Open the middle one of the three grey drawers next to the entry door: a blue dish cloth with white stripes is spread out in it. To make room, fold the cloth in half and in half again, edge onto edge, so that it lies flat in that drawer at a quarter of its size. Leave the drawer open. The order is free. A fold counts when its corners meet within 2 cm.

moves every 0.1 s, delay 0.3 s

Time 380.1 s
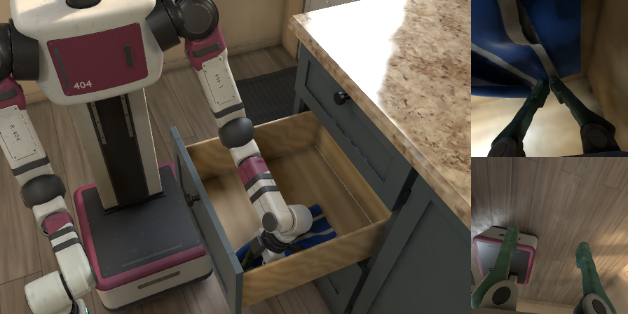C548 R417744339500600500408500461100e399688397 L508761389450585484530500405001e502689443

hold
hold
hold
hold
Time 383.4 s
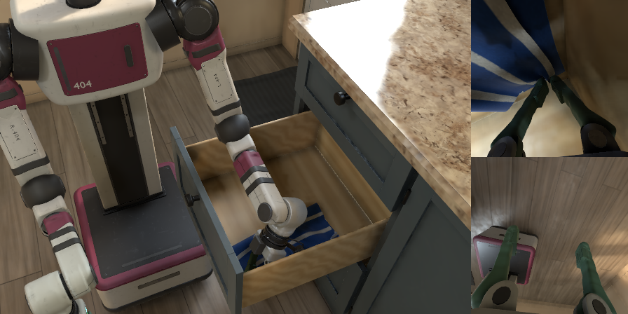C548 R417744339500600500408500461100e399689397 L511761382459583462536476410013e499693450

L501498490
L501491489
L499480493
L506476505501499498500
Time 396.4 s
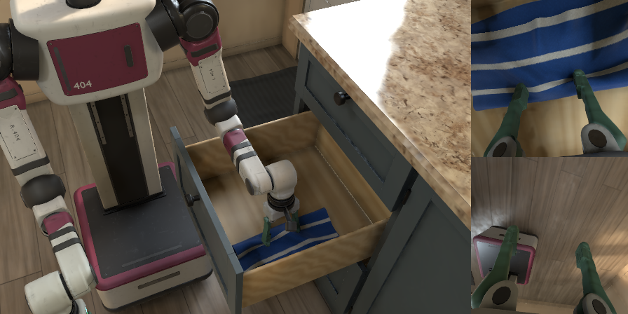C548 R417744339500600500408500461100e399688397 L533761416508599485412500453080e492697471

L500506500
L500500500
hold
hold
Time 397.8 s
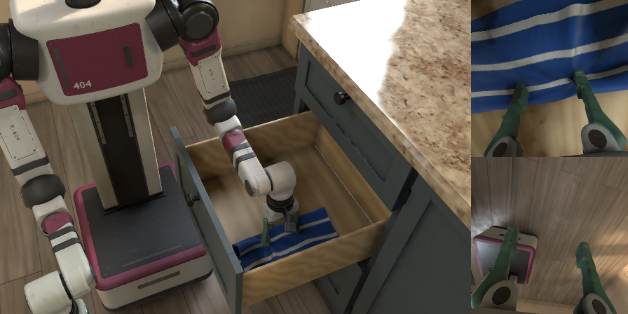C548 R417744339500600500408500461100e399688397 L533763416508599485412500453080e491698471

L492502527
L493502525
L494502521
L495502516
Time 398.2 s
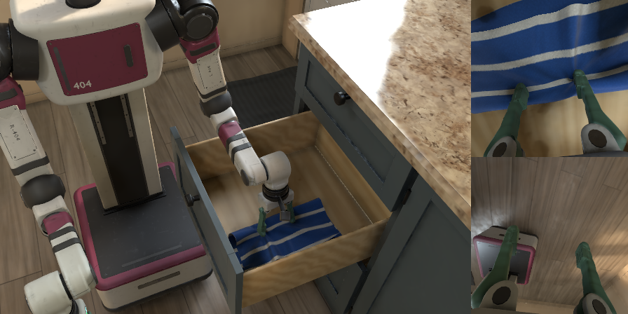C548 R417744339500600500408500461100e399688397 L530763427508598485412500453080e487697482

L496501512
L497496507
L499489503
L500478500
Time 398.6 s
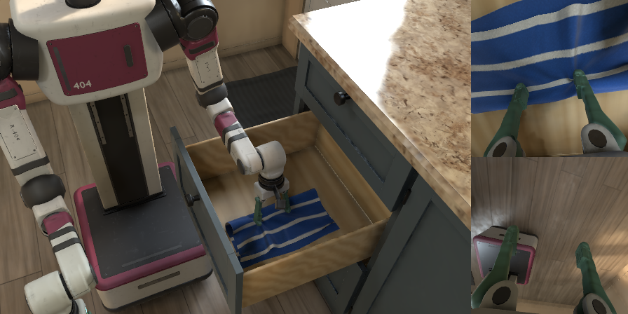C548 R417744339500600500408500461100e399688397 L528763434508598485412500453080e485697487

L500472500
L500481500
L500494500
hold
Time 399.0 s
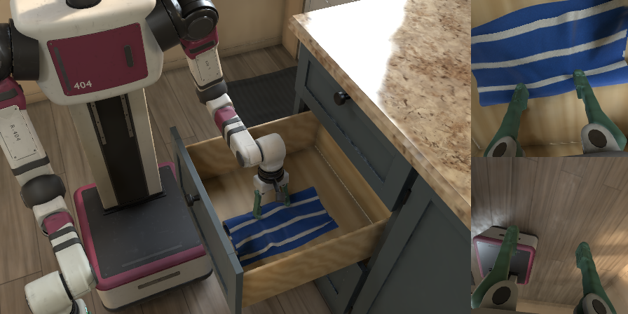C548 R417744339500600500408500461100e399689397 L528756435508599485412500453080e485696490

hold
L507500497498500499460
L516500494496499497460
L525500491494498496460
L532500489492498495500
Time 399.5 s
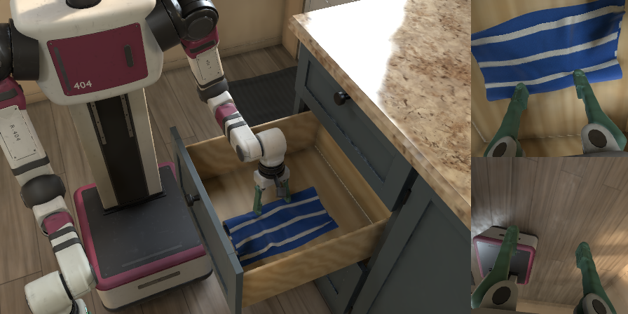C548 R417744339500600500408500461100e399689397 L528753435508598485412500453080e487695492

L538501488491498494460
L542501487490498494460
L539502488490497494467
L533503490491497495500
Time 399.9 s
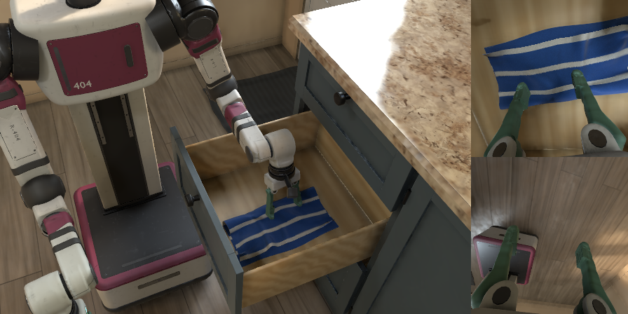C548 R417744339500600500408500461100e399689397 L540754430514596475413500451068e496693492

L523502493494498496500
L515502495496499497500
L507501497
L502500500
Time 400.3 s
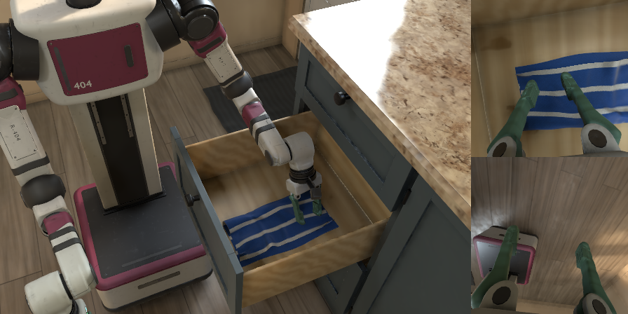C548 R417744339500600500408500461100e399689397 L556755425522591464415500448032e504691490

L500500500500500499500
hold
hold
L506505500
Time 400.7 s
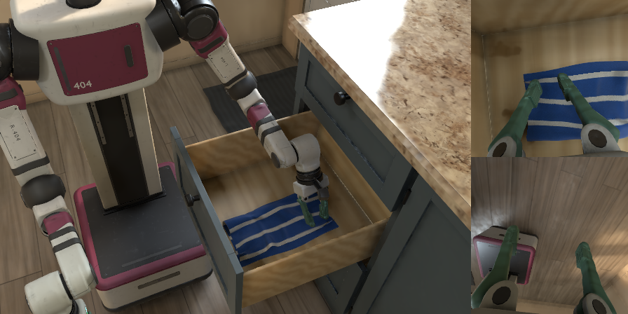C548 R417744339500600500408500461100e399688397 L558755424524589461415500447030e505691489

L512511500
L512513500
L508512500
L504507500
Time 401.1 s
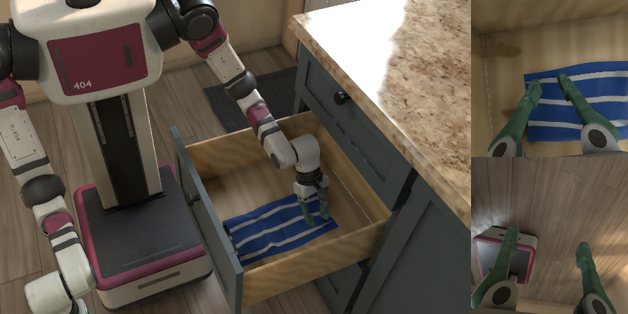C548 R417744339500600500408500461100e399688397 L559756424524589461415500447030e505691489

hold
hold
hold
L500502500
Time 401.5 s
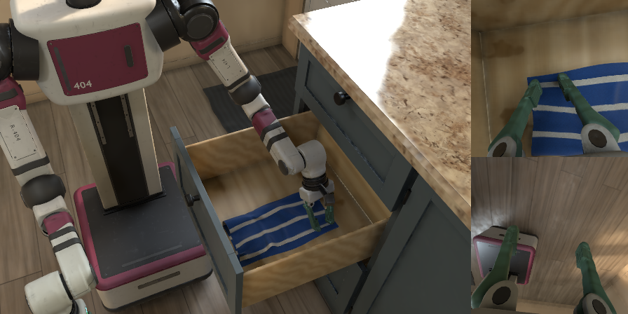C548 R417744339500600500408500461100e399688397 L563761424524589461415500447030e507691485

L500505500
L500506500
L500505500
L500500500
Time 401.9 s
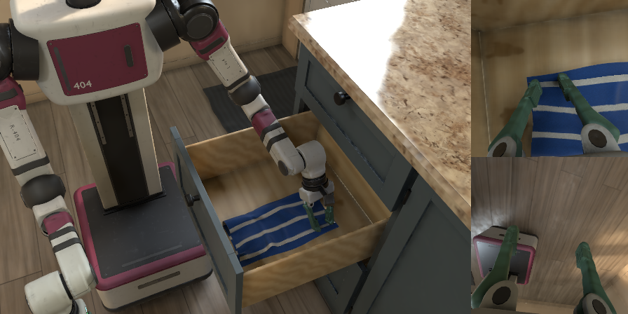C548 R417744339500600500408500461100e399688397 L563762424524589461415500447030e507691484

hold
hold
hold
hold
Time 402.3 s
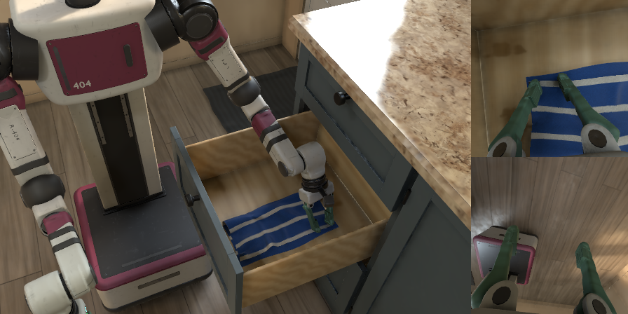C548 R417744339500600500408500461100e399689397 L563762424524589461415500447030e507691484

hold
L499502500
L499503500500500500490
L500503500500500501490
L500503501500500501490
hold
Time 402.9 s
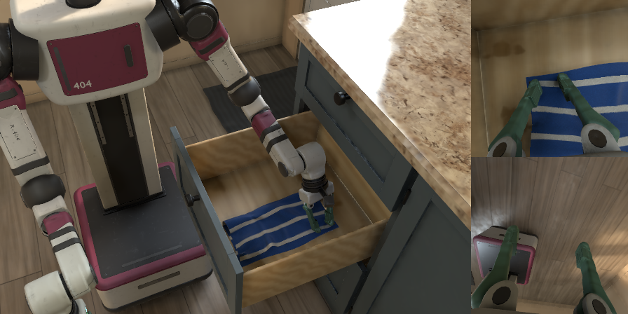C548 R417743339500600500408500461100e399688397 L563762424524589461415500447030e507691484

hold
L499503501500500500490
L499503500500500500490
L500503500500499500491
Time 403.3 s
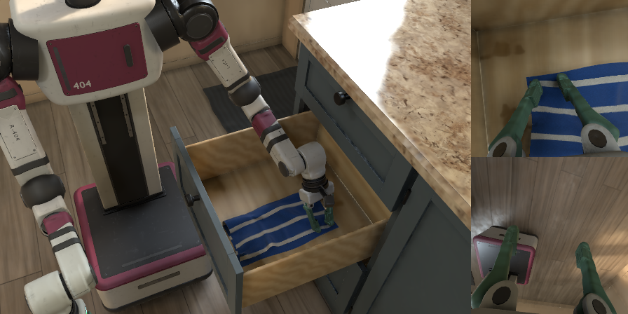C548 R417744339500600500408500461100e399688397 L563762424524589461415500447021e507691484

L500502501500499500493
L500502501
L500502500501500501495
hold
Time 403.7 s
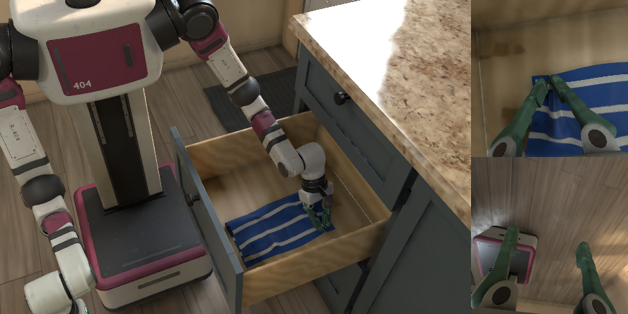C548 R417744339500600500408500461100e399689397 L563763424524589461415500447005e507691484

L501501501500500500500
hold
hold
hold
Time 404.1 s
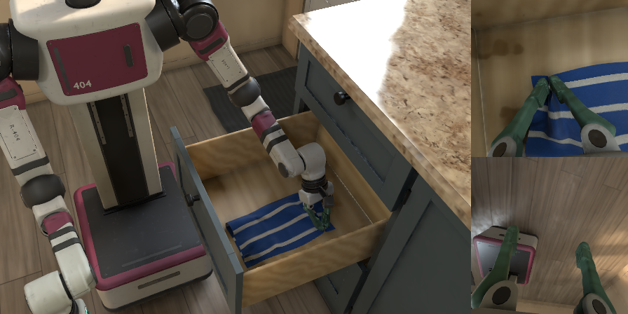C548 R417744339500600500408500461100e399688397 L563763424524589461415500447003e507691483

hold
hold
L500501500
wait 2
L499495500
L497488499501500499500
L495483498
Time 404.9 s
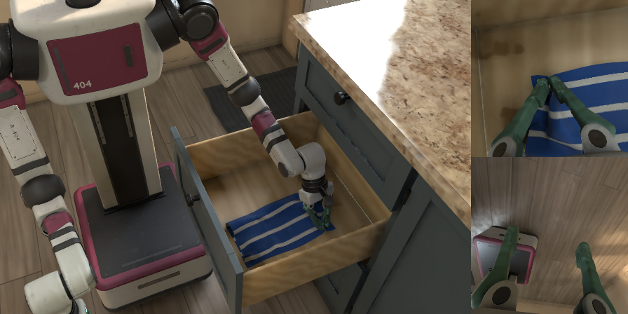C548 R417744339500600500408500461100e399688397 L563763424524589461415500447002e507691483

L494482497
L495485497499500501500
L496489497
L497494499
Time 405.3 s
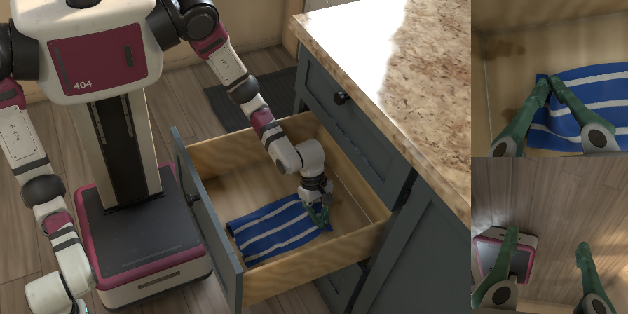C548 R417744339500600500408500461100e399688397 L562758424525589462415501447002e506691486

hold
hold
hold
hold
